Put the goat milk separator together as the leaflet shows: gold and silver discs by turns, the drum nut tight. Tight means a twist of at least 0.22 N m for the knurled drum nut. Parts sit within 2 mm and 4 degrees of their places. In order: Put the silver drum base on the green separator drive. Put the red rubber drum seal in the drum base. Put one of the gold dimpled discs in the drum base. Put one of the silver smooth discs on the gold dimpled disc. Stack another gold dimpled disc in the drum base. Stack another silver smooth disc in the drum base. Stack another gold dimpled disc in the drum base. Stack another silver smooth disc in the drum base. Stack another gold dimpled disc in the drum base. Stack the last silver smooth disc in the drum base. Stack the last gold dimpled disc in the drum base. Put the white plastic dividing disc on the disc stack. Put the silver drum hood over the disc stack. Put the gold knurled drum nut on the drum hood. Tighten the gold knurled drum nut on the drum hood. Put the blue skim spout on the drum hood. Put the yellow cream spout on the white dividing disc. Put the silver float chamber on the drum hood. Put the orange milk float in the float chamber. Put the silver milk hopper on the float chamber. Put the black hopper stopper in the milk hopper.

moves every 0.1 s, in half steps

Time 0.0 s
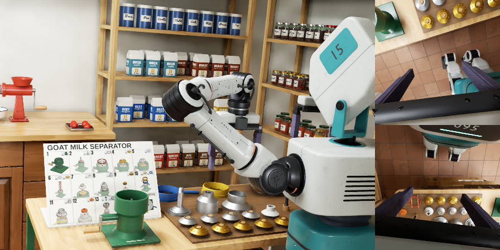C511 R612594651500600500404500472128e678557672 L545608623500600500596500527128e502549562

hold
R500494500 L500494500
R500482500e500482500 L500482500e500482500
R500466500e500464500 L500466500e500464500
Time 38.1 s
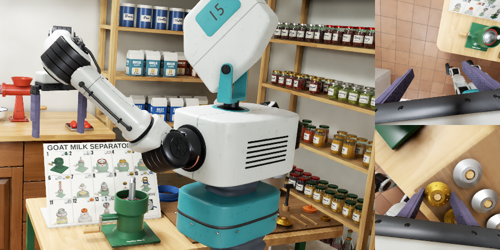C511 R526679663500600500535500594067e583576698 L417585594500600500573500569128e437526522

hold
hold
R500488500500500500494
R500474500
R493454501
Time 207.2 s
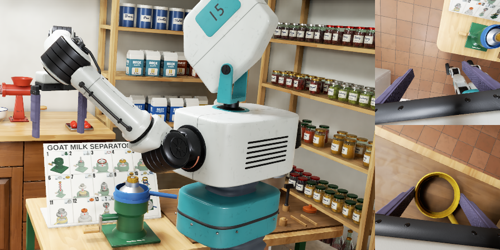C511 R547676777478594526577500563115e593585697 L417585594500600500573500569128e437526522

R487458480500506500500
R475452461500510500500
R461448444500516500500
R453448430497520500500
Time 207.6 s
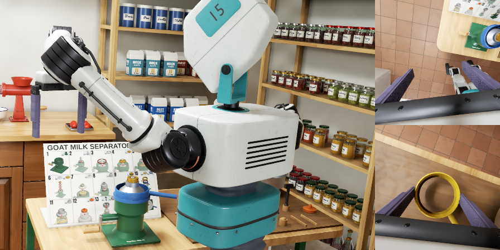C511 R542666769481594529582500557115e599575696 L418585594500600500573500569128e437526522

R451450422497520500500
R451452419497522500500e518480494
R450456417500522500500e508486497
R447460417500522500500e490478500
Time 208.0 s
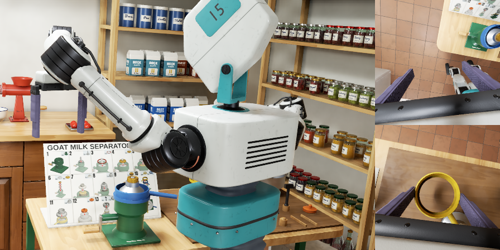C511 R531655752485594531590500543115e603569695 L418585594500600500573500569128e437526522

R444462417497522500500e472474504
R443462418497522500500
R444462419499522498500
R444460419498522501500
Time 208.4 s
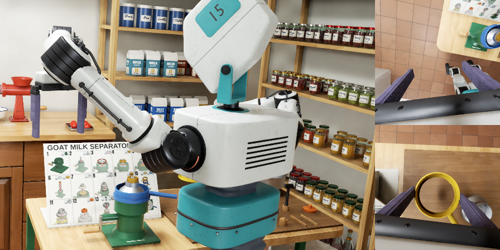C511 R519647734491594533596500527115e596564696 L417585594500600500573500569128e437526522

R445462418498522501500
R445464418499522498500e436468500
R446464415499522498500e425464496
R443462415500524500500
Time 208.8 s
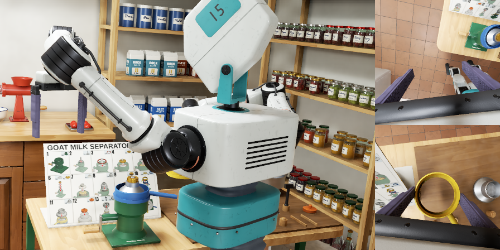C511 R507638715497594534599499510115e582557695 L417585594500600500573500569128e437526522

R441464416498524501500
R443466418498522501500
R441468416500522500500
R440470415500522500500e410474467
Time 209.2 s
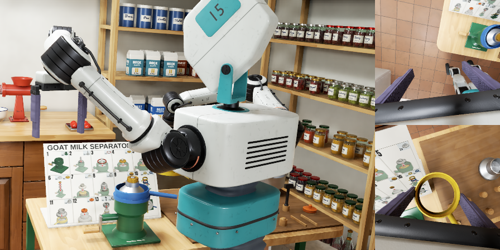C511 R494631697503594534600500492115e564552692 L418585594500600500573500569128e437526522

R442472413499522498500
R443474412500522500500e414474453
R445478411498522501500e418476448
R443480412498524501500
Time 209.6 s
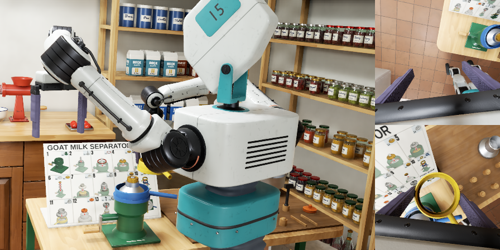C511 R482625677509594533597499475115e544546681 L417585594500600500573500569128e437525522

R442486413500524500500
R443494415500522500500
R451498429500518503500
R462500446500514503500
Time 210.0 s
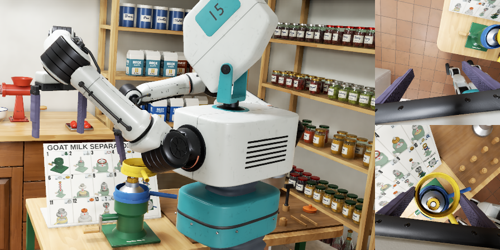C511 R470623659515594531591500459115e528547668 L417585594500600500573500569128e437526522

R477508467498508501500
R489514486500504500500
R495510497
hold
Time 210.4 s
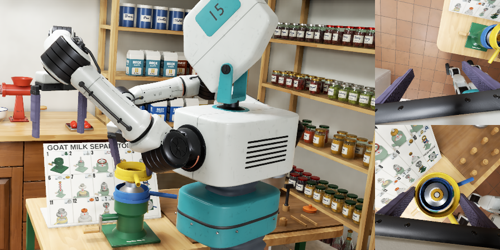C511 R466625655516594530589500455115e524549664 L417585594500600500573500569128e437526522

hold
hold
R501508502
R501518502
R500530500
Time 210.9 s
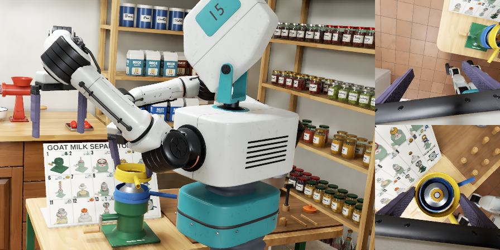C511 R466627655516594530589500455115e524550664 L417585594500600500573500569128e437526522

R500540500
R500542500
R500536500
R499526498
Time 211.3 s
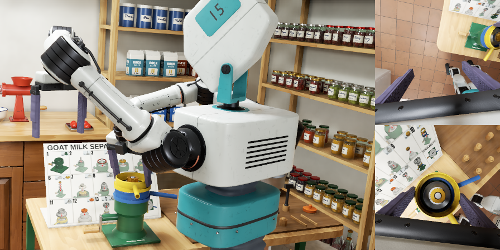C511 R466635655516594530589500455115e522554664 L417585594500600500573500569128e437526522

R499518498
R500508500
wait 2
R500504500500500500514
hold
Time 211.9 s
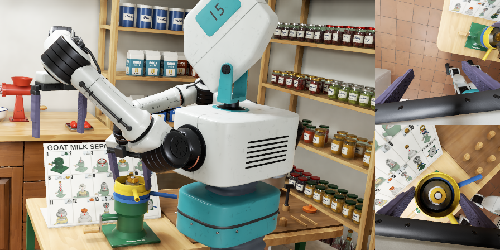C511 R466637655516594530589500455115e522555664 L418585594500600500573500569128e437526522

hold
hold
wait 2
R500500500
hold
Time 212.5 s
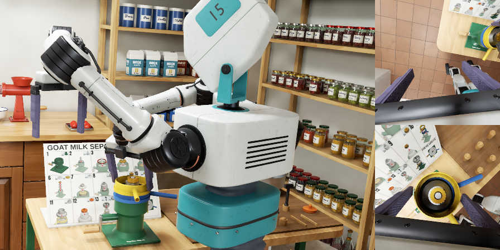C511 R466638655516594530589500455128e522555664 L417585594500600500573500569128e437526522

hold
R500486500
R501472502
R504458505
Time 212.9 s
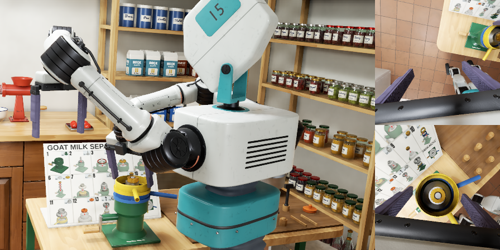C511 R466634655516594530589500455128e522554664 L417585594500600500573500569128e437526522

R511452507500498500468
R525468519497490500500
R542490533494482499500
R561504551493476498500
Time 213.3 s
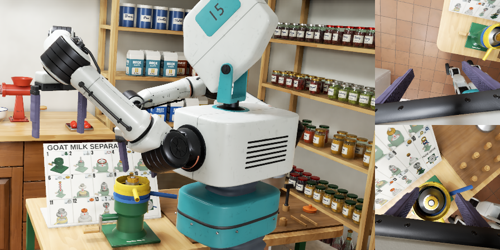C511 R473628660512595529593499464096e529549670 L417585594500600500573500569128e437526522

R575512563492470496500
R581518566492468496500
R581522566490468497500
R578526566490468497500
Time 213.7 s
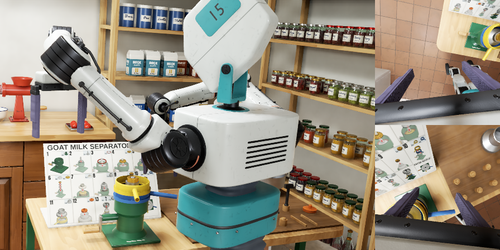C511 R491633675507596525599496488096e550549686 L417585594500600500573500569128e437526522

R575530566492470496500
R575534566492470496500e599520534
R578534566493468498500e601518525
R579530568493468498500
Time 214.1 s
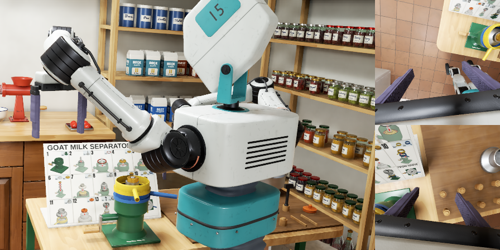C511 R508640690503598521599494513096e573554694 L417585594500600500573500569128e437526522

R581526566492470496500
R579528565492470496500
R578530563492468496500
R581530566493468498500
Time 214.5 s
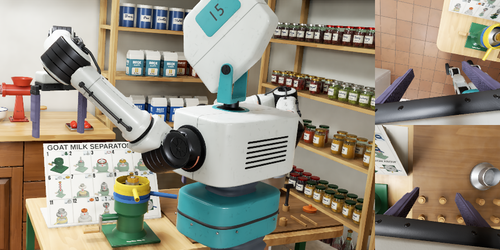C511 R525646704501599515593494536096e595561695 L417585594500600500573500569128e437526522

R582528565492468499500
R581526564492468496500
R578526563492468496500e555518482
R575526563493468498500e549516482
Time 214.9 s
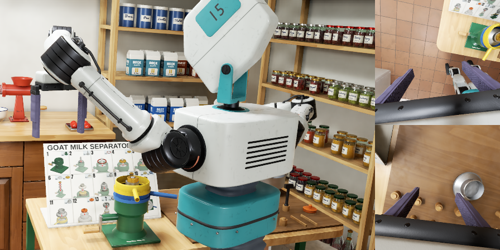C511 R543652719499600508581496558096e611567692 L417585594500600500573500569128e437526522

R578528563493468498500e540518483
R584532564493468498500e530516486
R582530565493470498500
R572524558493472498500
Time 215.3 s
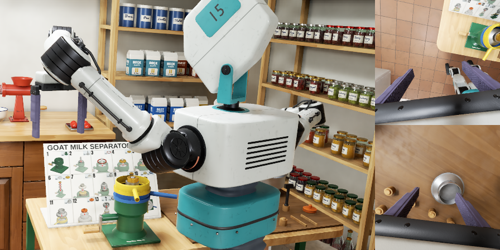C511 R560659733499600502566499575096e619571688 L418585594500600500573500569128e437526522

R556520545496476498500
R534520527499486498500
R514520512
R505512503502498499500
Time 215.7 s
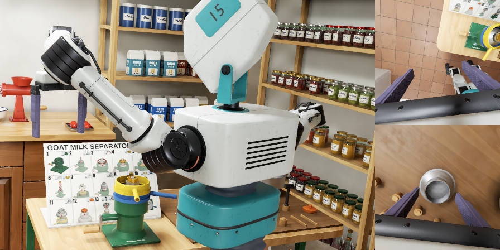C511 R567663738500600500559500581096e619573689 L417585594500600500573500569128e437526522

R501504502
hold
R500500500
hold
R500508500
R497516500
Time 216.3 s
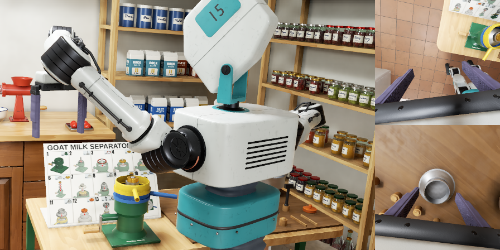C511 R567664738500600500558500581096e619573689 L417585594500600500573500569128e437526522

R497530500
R499538498
R499532498
R498520501
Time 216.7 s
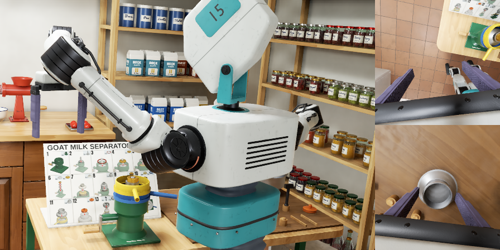C511 R566671738500600500558500581096e617574690 L417585594500600500573500569128e437526522

R498510501
R500504500
hold
R500500500500500500460
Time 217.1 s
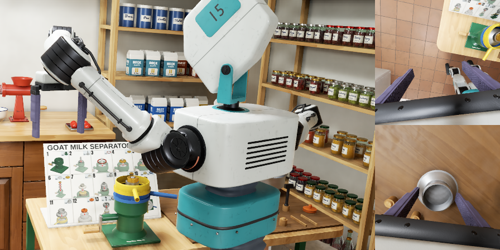C511 R566672738500600500558500581096e616575690 L417585594500600500573500569128e437526522

R500500500500500500460
R500500500500500500460
R500500500500500500460
R500500500500500500490
R500500500500500500490
R500500500500500500490
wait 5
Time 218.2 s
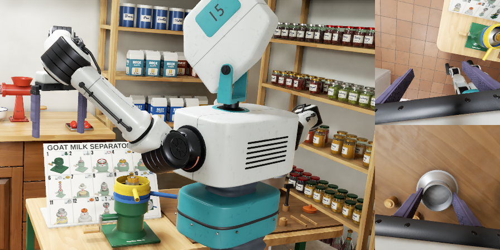C511 R566672738500600500558500581075e616575690 L417585594500600500573500569128e437526522

R499488498
R493474495
R476462483
R460456468
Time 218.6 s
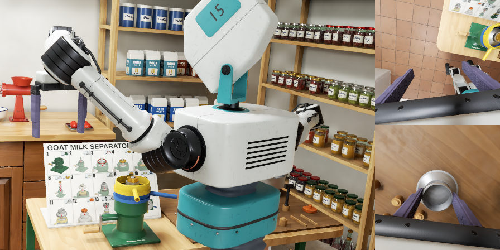C511 R563666735500600501558499581075e617574689 L418585594500600500573500569128e437526522

R444456452
R436456441
R426454436
R422452434
